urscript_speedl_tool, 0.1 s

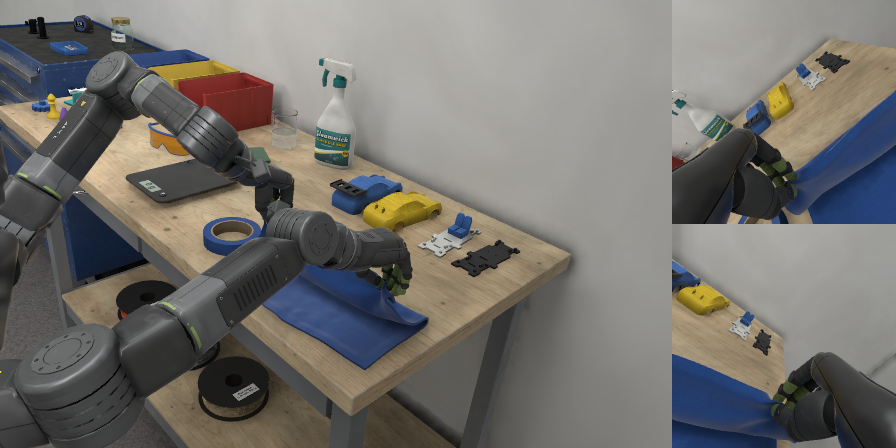R 115 508 762, 31 92 24, 74 -39 55, 0, tips 18 43 123, 21 57 126, 4 51 125, -13 47 122, -27 49 109. L -68 500 917, 8 99 9, -70 12 -70, 0, tips 16 -40 124, 23 -54 126, 5 -52 125, -13 -48 122, -28 -49 110. Camera 595, 4 47 88, 100 -8 0

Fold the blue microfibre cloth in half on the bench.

speedl(in_tool([-0.014, -0.058, 0.016, 0.19, 0.02, -0.05]), a=5) # right
rq_move(255) # right
set_thumb([0.000, 0.000, 0.000]) # right
set_index([0.000, 0.000, 0.000]) # right
set_middle([0.000, 0.000, 0.000]) # right
set_ring([0.000, 0.000, 0.000]) # right
set_little([0.000, 0.000, 0.000]) # right
speedl(in_tool([0.002, 0.049, 0.039, 0.04, 0.01, -0.02]), a=5) # left
rq_move(255) # left
set_thumb([0.000, 0.000, 0.000]) # left
set_index([0.000, 0.000, 0.000]) # left
set_middle([0.000, 0.000, 0.000]) # left
set_ring([0.000, 0.000, 0.000]) # left
set_little([0.000, 0.000, 0.000]) # left
